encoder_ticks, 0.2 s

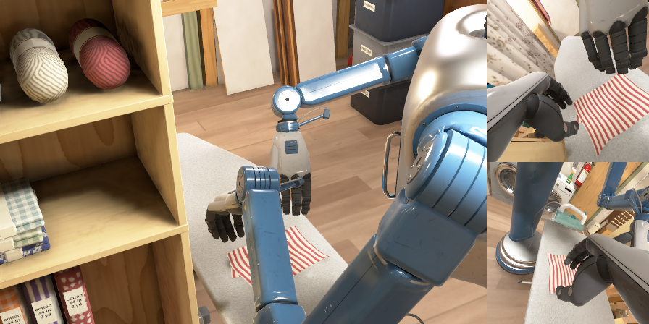R joints 22 65 -44 107 100 -75 -87, 476 -349 1002, -2 1 -100, -38 92 2, 60, tips 21 26 176, 30 107 178, 5 107 178, -18 107 173, -39 110 155. L joints 24 11 -56 109 14 -79 24, 562 -141 1007, -3 1 -100, -78 62 3, 46, tips 21 -33 176, 30 -100 178, 6 -100 178, -18 -100 172, -40 -104 155. Torso joints 642. Camera 85 985 2028, 32 -78 -54, -93 -36 -5
2298,2783,1547,3265,3186,1191,1057,60,21,26,176,30,107,178,5,107,178,-18,107,173,-39,110,155,2323,2172,1415,3287,2205,1148,2318,46,21,-33,176,30,-100,178,6,-100,178,-18,-100,172,-40,-104,155,642

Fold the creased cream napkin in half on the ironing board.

2273,2807,1568,3262,3198,1253,1104,60,21,26,176,30,106,178,5,107,178,-18,107,173,-39,110,155,2325,2154,1412,3256,2180,1165,2328,46,21,-32,176,30,-100,178,6,-101,178,-18,-101,173,-39,-103,155,642
